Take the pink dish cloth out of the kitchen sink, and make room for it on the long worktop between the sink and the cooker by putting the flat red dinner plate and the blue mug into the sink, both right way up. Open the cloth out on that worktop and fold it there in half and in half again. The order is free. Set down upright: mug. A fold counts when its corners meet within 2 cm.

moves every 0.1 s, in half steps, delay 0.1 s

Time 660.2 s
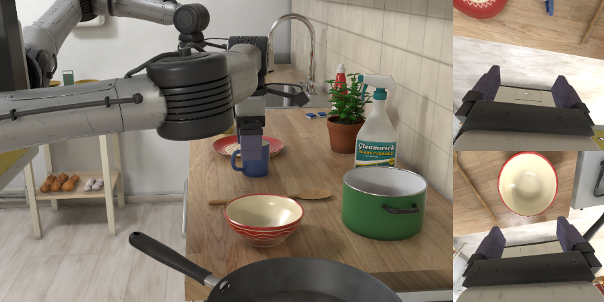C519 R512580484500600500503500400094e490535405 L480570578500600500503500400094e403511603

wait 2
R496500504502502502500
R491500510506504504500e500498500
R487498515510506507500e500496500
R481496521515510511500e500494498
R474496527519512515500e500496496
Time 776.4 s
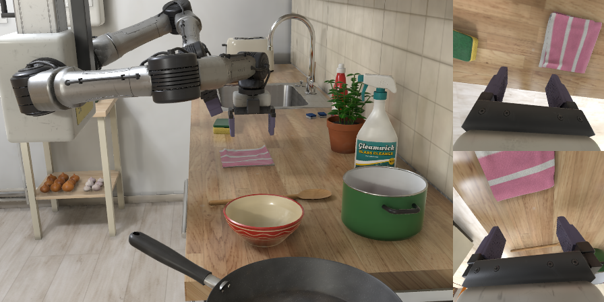C519 R517600578500600500600500506094e474548509 L493596634533594502505500400070e460531709

L498490504
hold
hold
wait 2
L500502500500500502500
hold
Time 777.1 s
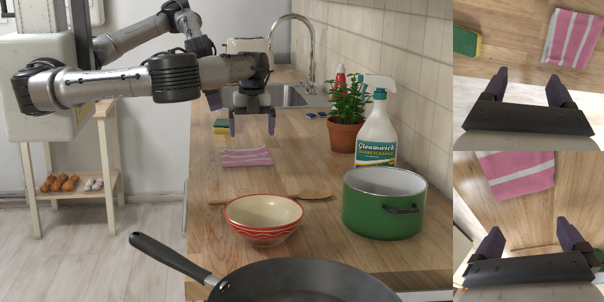C519 R517600578500600500600500506094e474548509 L493594636526596501505500400070e459530711

hold
hold
hold
hold
hold
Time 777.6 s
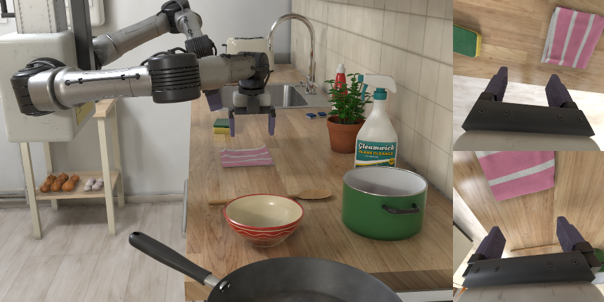C519 R517600578500600500600500506094e474548509 L493594636526597501505500400070e459530711

hold
hold
hold
hold
hold
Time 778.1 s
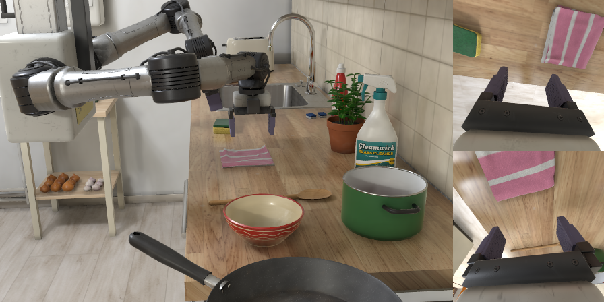C519 R517600578500600500600500506094e474548509 L493594636526597501505500400070e459530711

done
